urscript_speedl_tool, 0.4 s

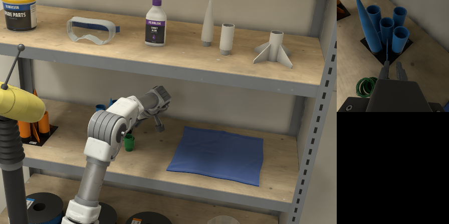R -81 862 1493, -37 77 52, 81 0 58, 17. Camera 930, 3 47 88, 100 -6 0

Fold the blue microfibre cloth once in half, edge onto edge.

speedl(in_tool([-0.037, 0.194, -0.020, -0.42, -0.05, 0.54]), a=5)
rq_move(176)
